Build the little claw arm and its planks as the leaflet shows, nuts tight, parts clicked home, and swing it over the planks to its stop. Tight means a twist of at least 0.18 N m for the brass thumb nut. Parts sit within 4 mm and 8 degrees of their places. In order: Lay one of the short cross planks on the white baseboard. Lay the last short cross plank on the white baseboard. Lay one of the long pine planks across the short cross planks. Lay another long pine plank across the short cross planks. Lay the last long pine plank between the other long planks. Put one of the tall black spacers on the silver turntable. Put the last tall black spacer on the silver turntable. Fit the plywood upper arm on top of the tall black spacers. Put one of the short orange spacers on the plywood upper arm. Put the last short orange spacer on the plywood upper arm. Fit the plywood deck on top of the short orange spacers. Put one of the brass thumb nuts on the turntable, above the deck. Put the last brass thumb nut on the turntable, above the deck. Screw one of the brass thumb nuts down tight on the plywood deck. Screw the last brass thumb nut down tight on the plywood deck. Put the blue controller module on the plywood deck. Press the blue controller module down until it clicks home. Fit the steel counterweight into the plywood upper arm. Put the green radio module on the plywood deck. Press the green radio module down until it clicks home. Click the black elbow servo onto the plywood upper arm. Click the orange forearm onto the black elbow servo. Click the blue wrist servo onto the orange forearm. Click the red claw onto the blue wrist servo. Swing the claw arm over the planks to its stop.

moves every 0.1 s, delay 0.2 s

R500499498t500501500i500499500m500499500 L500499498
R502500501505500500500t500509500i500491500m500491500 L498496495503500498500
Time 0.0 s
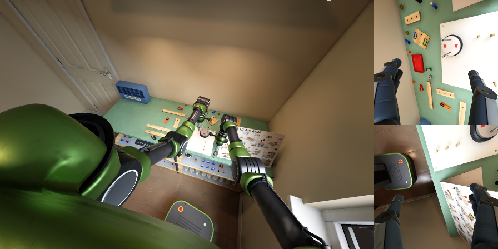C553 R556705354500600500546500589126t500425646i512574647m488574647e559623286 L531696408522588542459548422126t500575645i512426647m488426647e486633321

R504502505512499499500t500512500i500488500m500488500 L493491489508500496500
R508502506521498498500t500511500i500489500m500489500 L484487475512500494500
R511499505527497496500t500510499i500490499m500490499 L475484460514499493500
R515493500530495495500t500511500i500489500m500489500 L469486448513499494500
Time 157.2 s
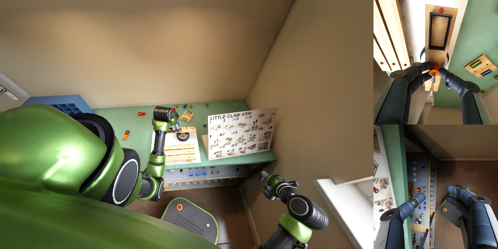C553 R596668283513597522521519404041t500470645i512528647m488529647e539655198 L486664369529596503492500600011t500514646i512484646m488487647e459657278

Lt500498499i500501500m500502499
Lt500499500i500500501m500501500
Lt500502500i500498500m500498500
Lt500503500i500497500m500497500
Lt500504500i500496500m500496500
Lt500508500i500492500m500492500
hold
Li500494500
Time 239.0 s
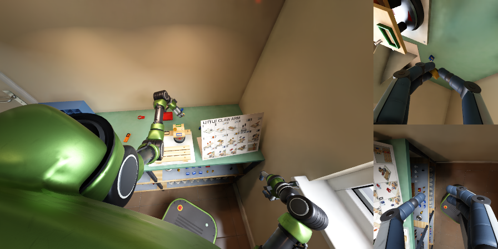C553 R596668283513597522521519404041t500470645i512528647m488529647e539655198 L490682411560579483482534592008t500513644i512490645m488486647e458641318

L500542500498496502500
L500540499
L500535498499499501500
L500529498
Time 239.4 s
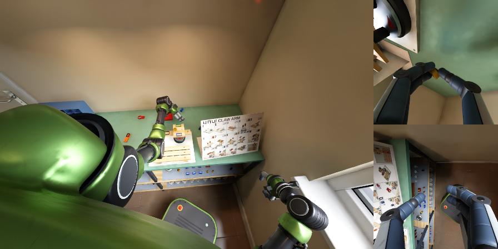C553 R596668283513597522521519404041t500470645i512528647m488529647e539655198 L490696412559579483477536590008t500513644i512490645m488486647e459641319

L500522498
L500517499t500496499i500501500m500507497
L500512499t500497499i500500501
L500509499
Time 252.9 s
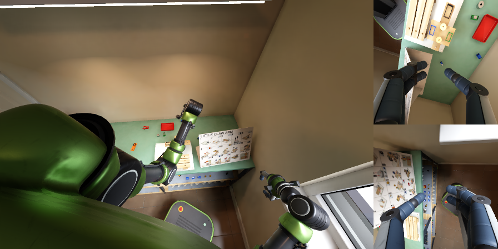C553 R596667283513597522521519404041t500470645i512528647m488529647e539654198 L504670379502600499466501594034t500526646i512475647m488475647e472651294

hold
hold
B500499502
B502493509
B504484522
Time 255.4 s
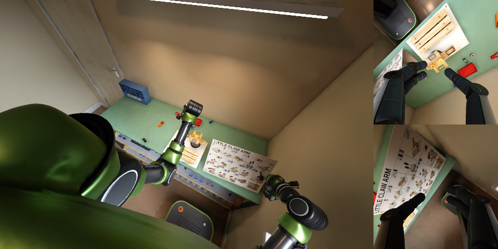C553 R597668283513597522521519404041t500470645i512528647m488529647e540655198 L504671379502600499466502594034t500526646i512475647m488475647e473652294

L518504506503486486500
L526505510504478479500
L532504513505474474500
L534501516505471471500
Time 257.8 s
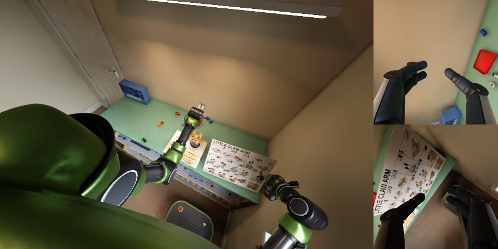C553 R596668283513597522521519404041t500470645i512528647m488529647e539655198 L526668416525531592491595470034t500526646i512475647m488475647e473651295

L482518499491467475500
L483520496490467475500
L484522493489467476500
L485524490489467476500
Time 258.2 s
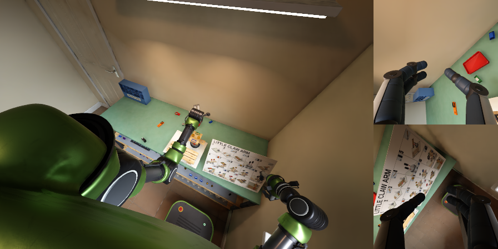C553 R596668283513597522521519404041t500470645i512528647m488529647e539655198 L520673417501536593527590465034t500526646i512475647m488475647e473651296

L487525487488467476500
L490527484488467476500
L492527482487467477500
L496528480487467478500
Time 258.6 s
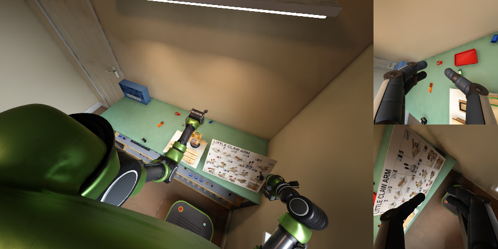C553 R596668283513597522521519404041t500470645i512528647m488529647e539655198 L514683413476553581568569475034t500526646i512475647m488475647e474650297

L498527479486467478500
L502526477486467478500
L505525475485466478500
L509525474485467478500
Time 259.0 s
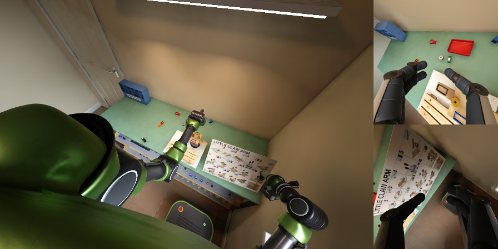C553 R596668283513597522521519404041t500470645i512528647m488529647e539655198 L512693406465572559589546497034t500526646i512475647m488475647e475650298

L512523473484467478500
L515522473484467479500
L517519473483467479500
L520518474483467480500
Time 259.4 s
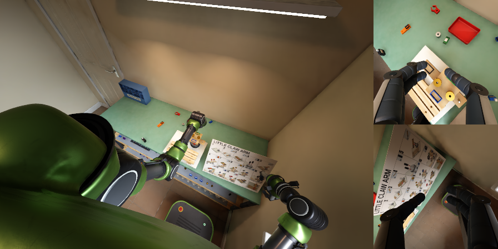C553 R596668283513597522521519404041t500470645i512528647m488529647e539655198 L515702397468590531593524528034t500526646i512475647m488475647e475649299

L521516475483468480500
L519515480486474484500
L515513485489481488500
L509509491494489494500
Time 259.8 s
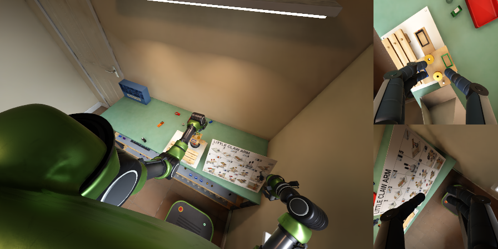C553 R596668283513597522521519404041t500470645i512528647m488529647e539655198 L523709388484599502580512559034t500526646i512475647m488475647e476649300

hold
hold
hold
hold
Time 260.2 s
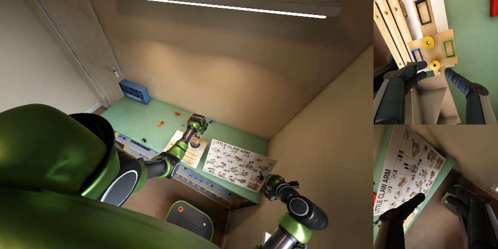C553 R596668283513597522521519404041t500470645i512528647m488529647e539655198 L526712385492599493572511568034t500526646i512475647m488475647e476648301

L497506499500493499500t500499500i500501500m500501500
L496513500500486499500
L496517499500486499500
L498514500t500496500i500505500m500504500
L499510499t500495500i500506500m500505500
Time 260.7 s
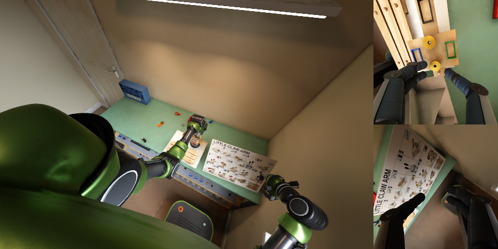C553 R596668283513597522521519404041t500470645i512528647m488529647e539655198 L525715385494599492566510575033t500525646i512476647m488475647e476649301

L500506499500502500500t500495500m500505500
L500503499500512500500t500495500i500506500m500505500
L500500499500524500500t500495500i500506500m500505500
L500500498500538500500t500495500i500506500m500505500
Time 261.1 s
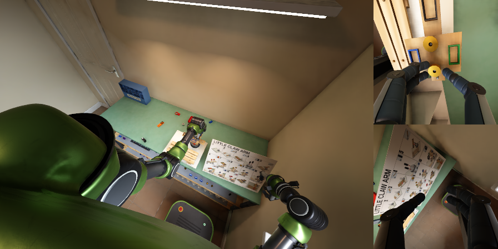C553 R596668283513597522521519404041t500470645i512528647m488529647e539655198 L525718385494599492563510577024t500521646i512480647m488479647e476649301

L500499498500549500500t500497500i500501500m500500499
L500500498500555500500t500494497i500506497m500505498
L500500498500558499500t500487494i500510495m500509496
L500499498500559499500t500483492i500514494m500514495
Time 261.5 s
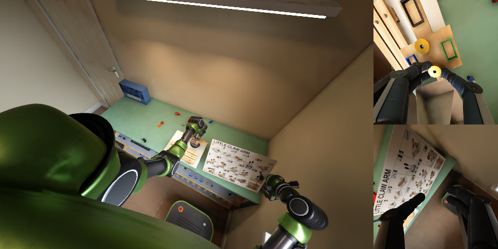C553 R596668283513597522521519404041t500470645i512528647m488529647e539655198 L525719385490599495591511541018t500518646i512483648m488483647e476647305

L499499498500559499500
L499498498500558500500m500512496
L498498498500558500500
L498498498500558500500
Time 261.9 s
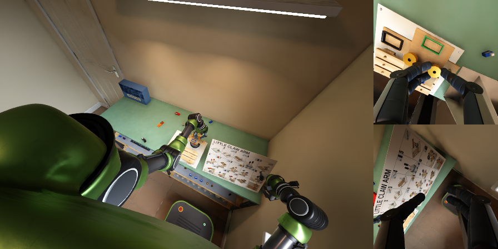C553 R596668283513597522521519404041t500470645i512528647m488529647e538655198 L525719384490599503596510473014t500516645i512485646m488484646e478643311

L498498498499559500500
L498498499499559500500
L498498499499558501500
L497498499500558501500
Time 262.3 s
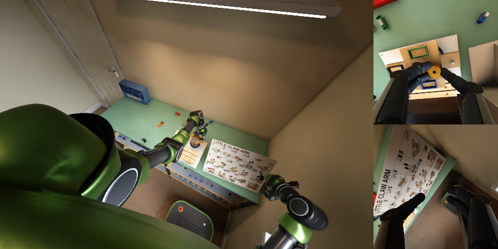C553 R596668283513597522521519404041t500470645i512528647m488529647e538655198 L525719384494599509557510418014t500516645i512485646m488484646e483636319

L497498499500558501500
L497498500500559501500
L497498500500559501500t500486495i500512496m500510497
L498498500500559500500t500485494i500513495m500512496
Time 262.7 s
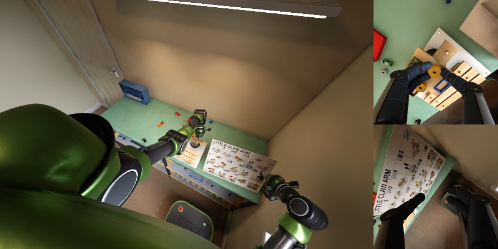C553 R596668283513597522521519404041t500470645i512528647m488529647e538655198 L525719383501599510491510401014t500516645i512485646m488484646e488630324

L498499501500558500500
L498499501501558501500
L498498501501558501500
L498498501501559501500
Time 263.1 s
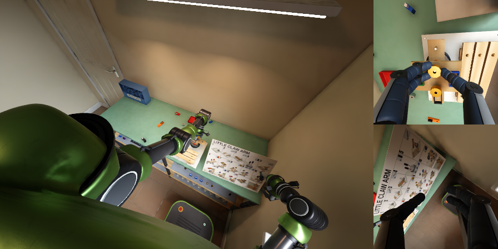C553 R596668283513597522521519404041t500470645i512528647m488529647e538655198 L524719384508599507430510429014t500516645i512485646m488484646e491630323

L499499501501558500500t500487495i500511496m500509497
L499499501501558500500t500489496i500509497m500507497
L499499501501558500500
L500499501501559501500m500508497
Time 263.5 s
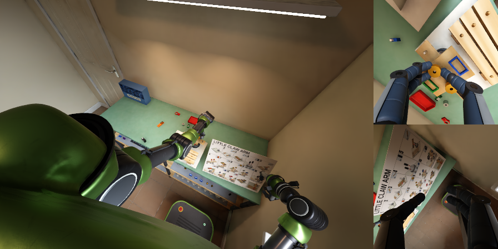C553 R596668283513597522521519404041t500470645i512528647m488529647e538655198 L524719384511599501401511490014t500516645i512485646m488484646e490636315

L500499501501559501500
L501499501501558500500i500510496
L501499500500558500500
L501499500500558500500
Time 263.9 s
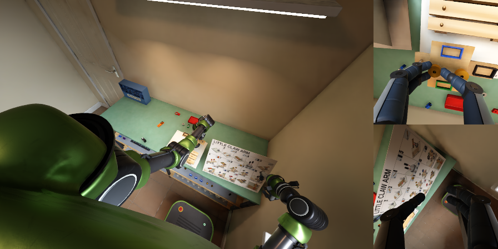C553 R596668283513597522521519404041t500470645i512528647m488529647e539655198 L524719385508599494418510557015t500516645i512484647m488484646e486643308

L501499500501558500500
L501499500501558499500t500488495i500511496m500509497
L501499499501557499500i500510496
L501499499501550499500t500489496i500509497m500508498
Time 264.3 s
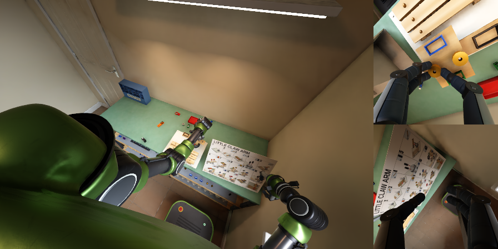C553 R596668283513597522521519404041t500470645i512528647m488529647e539655198 L525719385502599490473511596015t500516645i512484646m488484646e481647302

L500498499501541500500
L500498500501526500500m500508497
hold
hold
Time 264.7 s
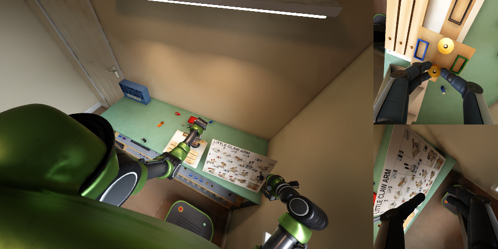C553 R596668283513597522521519404041t500470645i512528647m488529647e539655198 L525719385497599490529510595015t500516645i512484647m488484647e478649300

Li500511496m500510497
Lt500488495i500512495m500511496
Lt500490496i500510496m500509497
Lt500497499i500503499m500503499
Lt500501500i500499500m500499500
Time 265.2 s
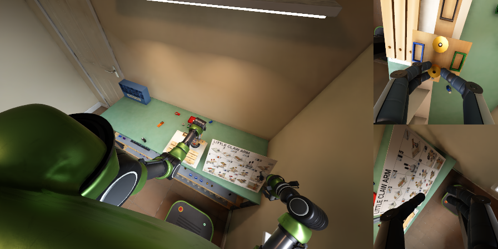C553 R596668283513597522521519404041t500470645i512528647m488529647e539655198 L525719385496600491535510593016t500516645i512483647m488483646e477649300

Lt500502500i500498500m500498500
Lt500503500i500497500m500497500
Lt500504500i500496500m500496500
Lt500505501i500495500m500495500
hold
Li500498500m500499500
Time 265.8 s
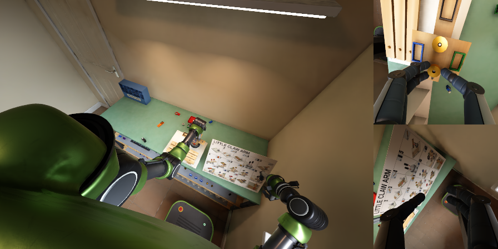C553 R596668283513597522521519404041t500470645i512528647m488529647e539655198 L525719385496600491535510593024t500520645i512480647m488479647e477649300

Lt500502500
L499499498500498500500
L499497498499487500500
L499495499499473500500
